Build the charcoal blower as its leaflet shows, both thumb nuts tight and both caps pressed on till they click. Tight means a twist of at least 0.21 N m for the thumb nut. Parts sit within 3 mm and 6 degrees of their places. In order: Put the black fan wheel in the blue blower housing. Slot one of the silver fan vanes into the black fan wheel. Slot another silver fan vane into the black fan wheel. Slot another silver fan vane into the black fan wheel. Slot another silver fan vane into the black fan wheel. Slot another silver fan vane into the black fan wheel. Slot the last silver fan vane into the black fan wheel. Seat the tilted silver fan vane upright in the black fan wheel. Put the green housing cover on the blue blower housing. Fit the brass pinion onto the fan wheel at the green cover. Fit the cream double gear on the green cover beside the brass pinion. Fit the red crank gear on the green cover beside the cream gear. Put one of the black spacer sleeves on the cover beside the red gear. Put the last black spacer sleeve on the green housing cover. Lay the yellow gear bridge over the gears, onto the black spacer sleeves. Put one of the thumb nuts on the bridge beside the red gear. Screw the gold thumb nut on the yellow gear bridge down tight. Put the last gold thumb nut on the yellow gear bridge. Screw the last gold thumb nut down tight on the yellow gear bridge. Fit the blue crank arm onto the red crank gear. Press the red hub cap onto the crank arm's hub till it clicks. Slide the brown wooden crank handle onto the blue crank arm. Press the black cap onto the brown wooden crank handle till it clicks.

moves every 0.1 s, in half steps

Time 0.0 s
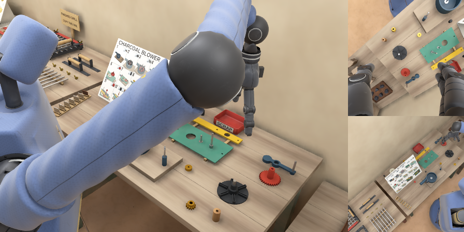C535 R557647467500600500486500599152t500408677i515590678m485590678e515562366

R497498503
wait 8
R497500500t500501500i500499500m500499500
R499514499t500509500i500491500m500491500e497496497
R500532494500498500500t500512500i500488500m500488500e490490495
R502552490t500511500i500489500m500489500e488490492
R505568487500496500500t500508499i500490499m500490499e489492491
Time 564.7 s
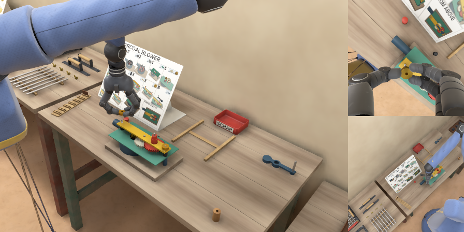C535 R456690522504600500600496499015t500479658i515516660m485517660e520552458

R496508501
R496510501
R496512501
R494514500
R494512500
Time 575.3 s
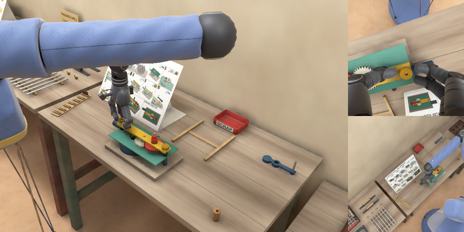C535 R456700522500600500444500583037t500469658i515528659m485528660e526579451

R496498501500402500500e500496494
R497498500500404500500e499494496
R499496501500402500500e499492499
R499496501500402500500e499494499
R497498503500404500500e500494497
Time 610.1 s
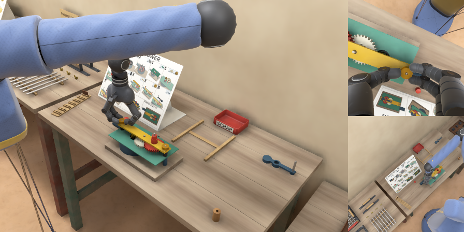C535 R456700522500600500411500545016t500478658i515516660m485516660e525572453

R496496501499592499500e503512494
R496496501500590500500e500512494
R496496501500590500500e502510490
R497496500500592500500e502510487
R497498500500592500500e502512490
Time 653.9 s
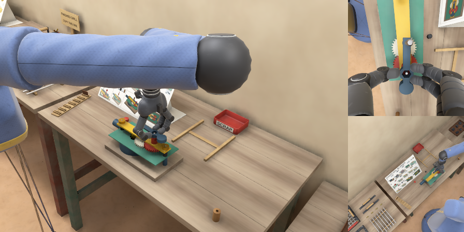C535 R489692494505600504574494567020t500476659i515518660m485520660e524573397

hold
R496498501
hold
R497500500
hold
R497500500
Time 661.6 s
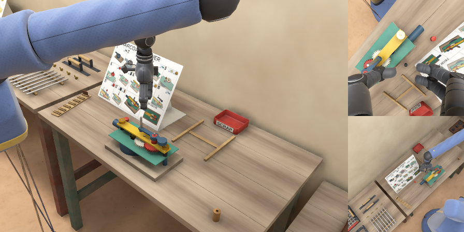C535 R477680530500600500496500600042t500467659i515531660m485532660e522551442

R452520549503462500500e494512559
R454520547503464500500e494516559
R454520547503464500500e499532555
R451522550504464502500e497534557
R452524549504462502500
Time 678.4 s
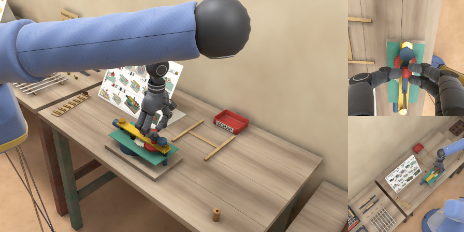C535 R490690494497600497434496425012t500480658i515514660m485515660e523558405

hold
R499500501
R499500501
hold
R497500500
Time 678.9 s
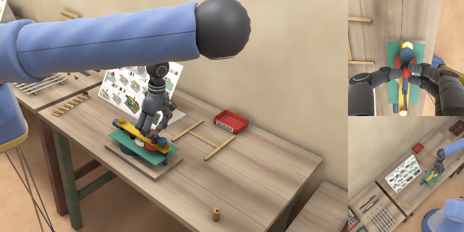C535 R490691494497600497434496425012t500480658i515514660m485515660e523558405

R497500500
R497502500
hold
R496500501
R496500501
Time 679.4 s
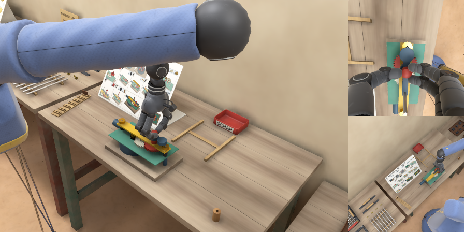C535 R490692494497600497434496425012t500480658i515514660m485515660e523559405

R497500500
R497500500
R497500500
R497502500
hold
R497498500
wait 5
Ri500494497m500491495
R496502501t500511495i500490495m500487493
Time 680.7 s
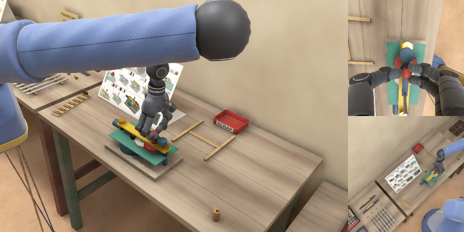C535 R490692494497600497434496425012t500480658i515514660m485515660e523559405

R496506501t500512494i500490494m500487492
R497508500t500513494i500489494m500486492
R497508500
R496508501m500486493
hold
R496510501
hold
Rt500514493m500487495
hold
R496512501
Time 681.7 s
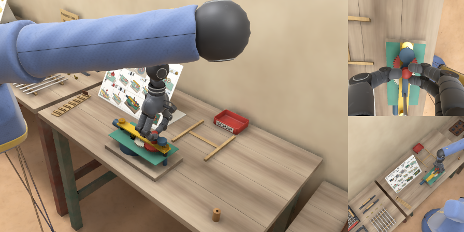C535 R490693494497600496434495425011t500481657i515514659m485515659e523560406

hold
R496510501
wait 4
R497500500
R497504500
R496504501
R496502501
hold
hold
hold
R496500501
R496498501
R496494501
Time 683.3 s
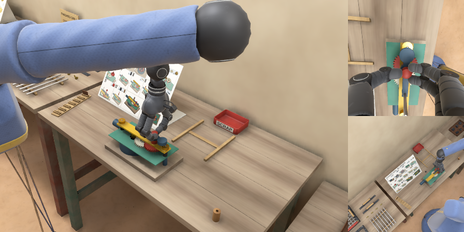C535 R490693494497600496434495425011t500481658i515514659m485515660e523560405

R496492501
R496490501
hold
R496492501
hold
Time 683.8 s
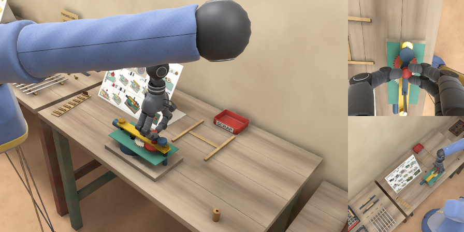C535 R490692494497600497434496425011t500481658i515514660m485515661e523559405

hold
hold
hold
R497496500
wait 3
Rt500512494
R496494501
R496492501t500511494i500490495m500488493
R497490500t500511495m500489494
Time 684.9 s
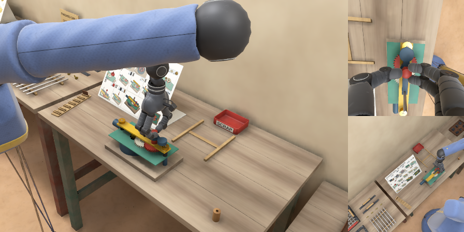C535 R490691494497600497434496425011t500481658i515514660m485515661e523559405

hold
Rt500510495i500491495
hold
hold
R496500501
R496502501
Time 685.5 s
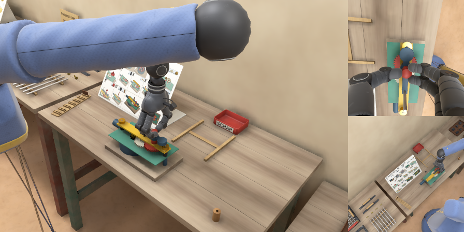C535 R490691494497600497434496425011t500481658i515514660m485515661e523559405

R497502500
R497502500i500491496
R497502500
hold
R496500501
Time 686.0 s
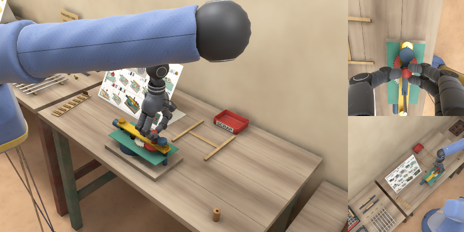C535 R490692494497600497434496425011t500481658i515514660m485515661e523559405

hold
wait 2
R497498500
R497502500
R497504500
R497506500
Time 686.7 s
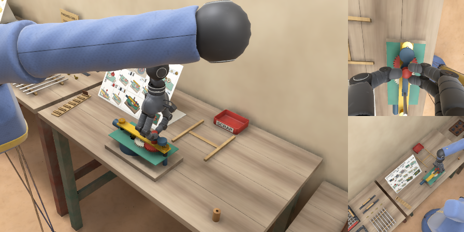C535 R490692494497600497434496425011t500481658i515514660m485515661e523560405

R497506500
hold
R496504501
hold
hold
hold
hold
R496506501
hold
R496504501
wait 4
R497498500
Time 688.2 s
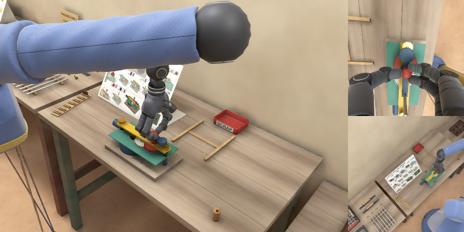C535 R490693494497600497434496425011t500481657i515513660m485515660e523560405

hold
hold
R496498501
R496496501
hold
hold
hold
hold
hold
hold
hold
hold
hold
hold
R497496500
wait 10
Rt500505498i500495497m500494497
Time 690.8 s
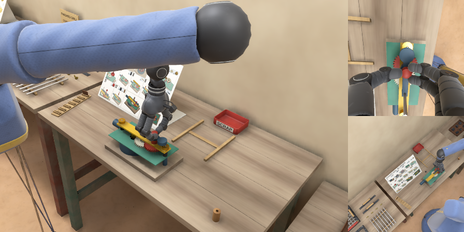C535 R490693494497600496434496425011t500481658i515513660m485515661e523560405

R497498500t500501500i500499500m500499500
Rt500499500i500501500m500501500
Rt500498499i500503500m500503500
Rt500497499i500504500m500504500
Rt500493500i500511500m500510500
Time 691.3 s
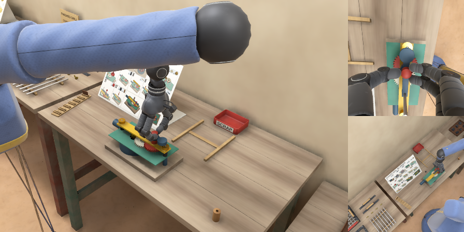C535 R490693493497600497434496425018t500477658i515517660m485518661e523560405

Rt500486501i500517500m500515500
Rt500491501i500513500m500511500
Rt500496501i500507500
Rt500501500m500501499
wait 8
R496496501
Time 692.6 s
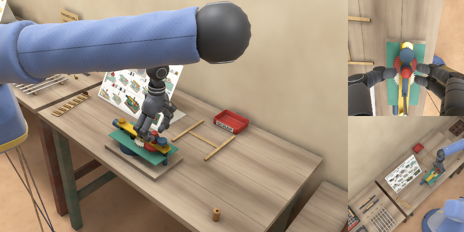C535 R490693493497600497434496425040t500468659i515531660m485530660e523560405

R497492500
R497486500
R497480500
R497478500
R499478501
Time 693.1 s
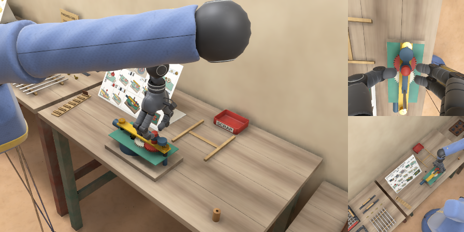C535 R490690493497600497434496425040t500468659i515531660m485530660e523559404

R499482501
R497486500
hold
R497494500
hold
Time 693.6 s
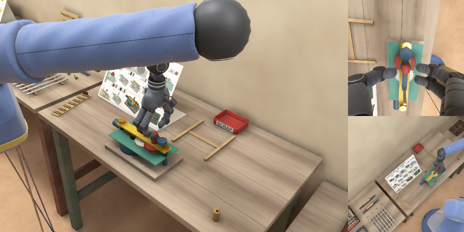C535 R490687493497600497434496425040t500468659i515531660m485530660e523558403

hold
hold
R508488488
R521478473
R536478451e482502424
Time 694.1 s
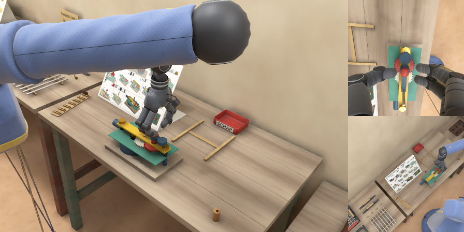C535 R493684490497600497434496425040t500468659i515531660m485530660e522558398

R547488436e479510408
R553502425e476524403
R554510423e475532404
R556516422e472536407
R559516419e469538407
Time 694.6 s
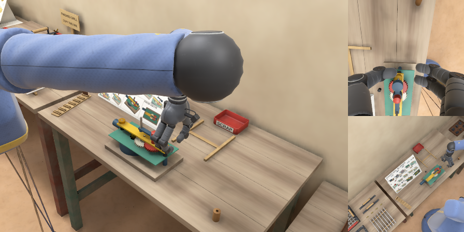C535 R509687470497600497434496425040t500468659i515531660m485530660e515563374

R558516418e466540412
R556516416e464540416
R558518418e464540422
R559516419e464536430
R559518419e465538438
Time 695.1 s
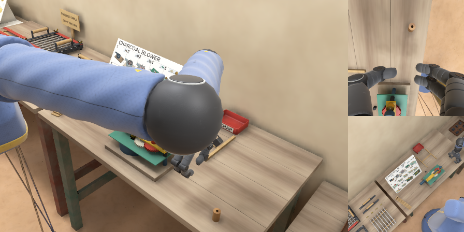C535 R524692448497600497434496425040t500468659i515531660m485530660e505573352

R557520420e466538442
R556528425
R550540430
R542546442
R534548458e491534487
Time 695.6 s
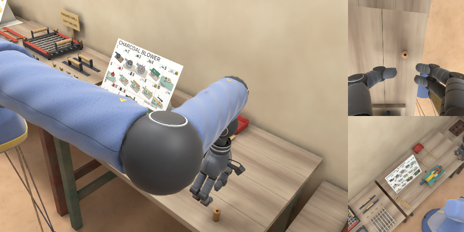C535 R537701431496600497434495425040t500468659i515531660m485530660e498582340

R524540473e495532488
R515528478
R506510489
R500502497
hold
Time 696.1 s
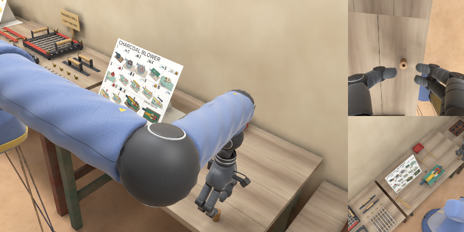C535 R541708426497600497434496425040t500468659i515531660m485530660e497586339

hold
hold
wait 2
R499500501
R501506501
R504512504
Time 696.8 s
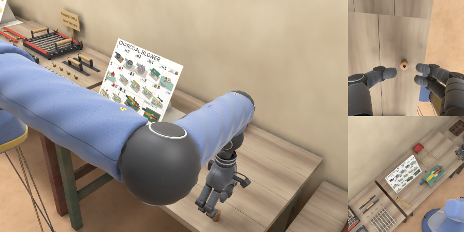C535 R542709426497600497434496425040t500468659i515531660m485530660e498586339

R504514504
R503516503
R503518500e505512506
R500520500
R497522500
